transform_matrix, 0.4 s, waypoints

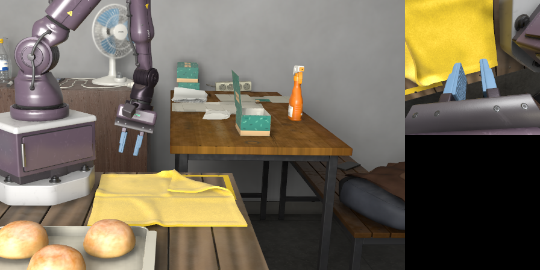R 107 174 87, -2 -28 -96, -69 -69 22, 25. Camera 1025 -605 417, -64 73 -24, 75 66 3
matrix: 0.722 -0.691 -0.021 0.107 -0.667 -0.689 -0.284 0.174 0.182 0.219 -0.959 0.087; gripper: 0.025

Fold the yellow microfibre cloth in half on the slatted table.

matrix: 0.939 -0.344 0.013 0.185 -0.340 -0.934 -0.107 0.197 0.049 0.096 -0.994 0.087
